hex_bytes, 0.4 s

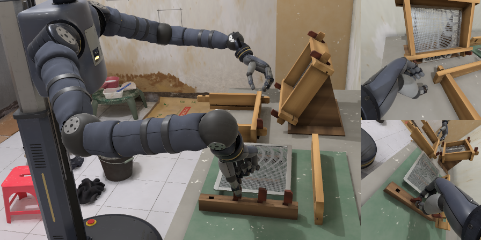R 89 522 772, 17 99 -5, 26 0 97, 0, tips 15 39 124, 16 57 125, 7 44 69, -9 40 61, -21 40 55. L 253 536 1453, -16 76 -63, -97 0 25, 24, tips 15 -28 124, 21 -67 125, 4 -67 125, -13 -67 122, -28 -69 109. Camera 1413, -3 41 91, 100 8 0

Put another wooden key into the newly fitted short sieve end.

7E17FF767800800800FFF8008008008008008008018017E980180D7F77FA7FE7EC800800800800800800C00800800800800800800800800800800800800800800800
